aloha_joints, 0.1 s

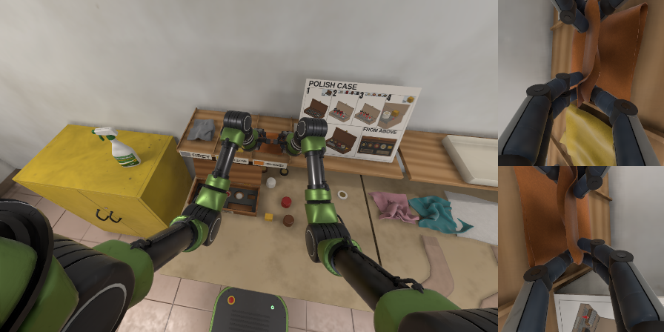R joints -11 29 88 14 -104 1, 730 -45 1180, 74 34 -58, 62 0 78, 0, tips 0 -10 148, 12 4 148, -12 6 149. L joints -11 28 89 13 -104 1, 730 45 1180, 74 -34 -58, -62 0 -78, 0, tips 0 8 147, 12 -5 148, -12 -4 148. Torso joints 814. Base. Camera 109 11 1811, 59 9 -80, 14 -99 0
[-0.187, 0.497, 1.548, 0.235, -1.817, 0.017, 0.00, 0.000, 0.008, 0.147, 0.012, -0.005, 0.148, -0.012, -0.004, 0.148, -0.186, 0.500, 1.544, 0.238, -1.817, 0.019, 0.00, 0.000, -0.010, 0.148, 0.012, 0.004, 0.148, -0.012, 0.006, 0.149, 0.814, 0.000, 0.000, 0.000]

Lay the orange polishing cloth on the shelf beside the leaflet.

[-0.190, 0.481, 1.554, 0.236, -1.825, 0.028, 0.00, 0.000, -0.006, 0.141, 0.012, 0.005, 0.143, -0.012, 0.006, 0.143, -0.188, 0.482, 1.551, 0.240, -1.826, 0.022, 0.00, 0.000, 0.005, 0.141, 0.012, -0.006, 0.144, -0.012, -0.006, 0.144, 0.814, 0.000, 0.000, 0.000]
